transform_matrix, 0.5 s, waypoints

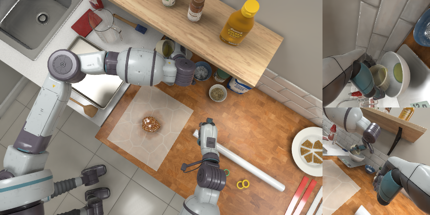R 848 280 1035, 9 40 -91, 37 84 40, 0, tips 30 54 100, 26 59 153, 8 55 93. L 768 676 1022, -49 45 -75, -59 -80 -9, 80, tips 22 -5 154, 30 -107 155, 6 -105 155. Camera 655 259 1988, 3 15 -99, 98 -20 0
right matrix: -0.926 0.367 0.093 0.848 0.372 0.839 0.397 0.280 0.067 0.402 -0.913 1.035; gripper: 0.000; thumb: 0.030 0.054 0.100; index: 0.026 0.059 0.153; middle: 0.008 0.055 0.093
left matrix: 0.641 -0.590 -0.491 0.768 -0.397 -0.802 0.445 0.676 -0.657 -0.090 -0.749 1.022; gripper: 0.080; thumb: 0.022 -0.005 0.154; index: 0.030 -0.107 0.155; middle: 0.006 -0.105 0.155

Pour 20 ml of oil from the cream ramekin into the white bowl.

right matrix: -0.926 0.367 0.094 0.848 0.373 0.839 0.397 0.280 0.067 0.402 -0.913 1.035; thumb: 0.030 0.055 0.100; index: 0.026 0.060 0.154
left matrix: 0.635 -0.591 -0.497 0.768 -0.396 -0.802 0.447 0.676 -0.663 -0.087 -0.744 1.022; gripper: 0.065; thumb: 0.022 -0.024 0.153; index: 0.029 -0.095 0.154; middle: 0.006 -0.100 0.154
